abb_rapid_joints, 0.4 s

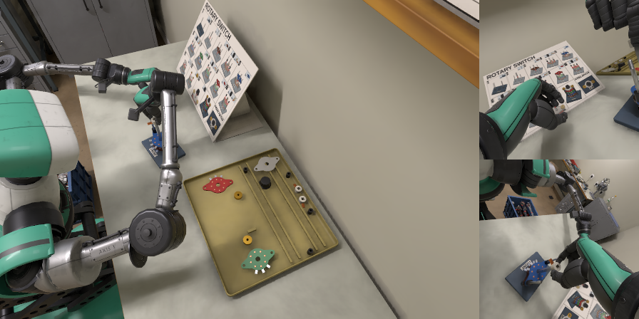R joints 132 20 -71 82 127 -85 -46, 492 66 152, 9 5 -99, -45 89 1, 6, tips 17 33 124, 16 63 125, 7 45 62, -10 43 56, -22 42 51. L joints 113 97 -79 134 75 -20 34, 569 224 78, 50 -43 -75, -75 22 -63, 20, tips 15 -30 124, 21 -64 125, 4 -65 125, -12 -65 122, -27 -67 109. Torso joints 50. Base. Camera 432 -577 806, 27 51 -82, 89 -45 2
T_ROB_R: MoveAbsJ [131.6,19.6,-71.4,82.4,127.1,-85.3,-46.2], vmax, fine, tool0;
T_ROB_R: g_MoveTo 6.3;
T_ROB_R: Set_thumb [16.6,32.7,123.8];
T_ROB_R: Set_index [15.8,63.3,124.8];
T_ROB_R: Set_middle [6.9,44.7,62.5];
T_ROB_R: Set_ring [-10.1,43.1,55.5];
T_ROB_R: Set_little [-21.7,41.7,51.1];
T_ROB_L: MoveAbsJ [113.0,97.4,-78.9,133.7,75.1,-20.4,34.4], vmax, fine, tool0;
T_ROB_L: g_MoveTo 19.7;
T_ROB_L: Set_thumb [14.8,-29.5,124.3];
T_ROB_L: Set_index [21.0,-63.9,125.2];
T_ROB_L: Set_middle [4.1,-64.6,124.9];
T_ROB_L: Set_ring [-12.4,-65.0,121.7];
T_ROB_L: Set_little [-27.4,-67.1,109.3];
Set_torso [50.0];
Set_base [0.0,0.0,0.0];

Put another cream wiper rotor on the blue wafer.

T_ROB_R: MoveAbsJ [131.3,19.7,-71.4,82.8,126.8,-85.1,-46.1], vmax, fine, tool0;
T_ROB_R: g_MoveTo 0.0;
T_ROB_R: Set_thumb [16.9,42.5,121.0];
T_ROB_R: Set_index [16.8,53.8,122.1];
T_ROB_R: Set_middle [6.9,44.3,62.7];
T_ROB_R: Set_ring [-10.4,42.6,55.6];
T_ROB_R: Set_little [-21.2,41.7,51.2];
T_ROB_L: g_MoveTo 20.0;
T_ROB_L: Set_thumb [14.8,-29.3,124.3];
T_ROB_L: Set_index [21.0,-64.0,125.3];
T_ROB_L: Set_middle [4.1,-64.1,124.9];
T_ROB_L: Set_ring [-12.5,-65.2,121.7];
Set_base [0.1,0.0,0.0];
